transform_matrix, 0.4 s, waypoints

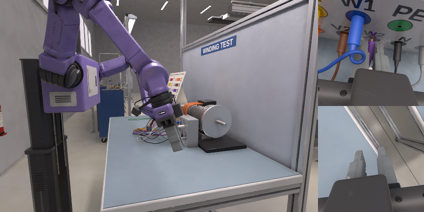R 467 -472 167, 33 -10 -94, -30 -96 0, 22. L 563 24 58, 70 10 -70, 13 -99 0, 11. Base. Camera 357 -955 351, 12 98 -14, 99 -12 -1
right matrix: 0.896 -0.296 0.330 0.467 -0.279 -0.955 -0.099 -0.472 0.345 -0.003 -0.939 0.167; gripper: 0.022
left matrix: 0.699 0.132 0.703 0.563 0.090 -0.991 0.096 0.024 0.709 -0.004 -0.705 0.058; gripper: 0.011
base: 0.000 0.000 0.000

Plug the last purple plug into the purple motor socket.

right matrix: 0.897 -0.296 0.329 0.468 -0.279 -0.955 -0.099 -0.472 0.344 -0.003 -0.939 0.166
left matrix: 0.688 0.130 0.714 0.577 0.089 -0.991 0.095 0.026 0.720 -0.002 -0.694 0.059; gripper: 0.000
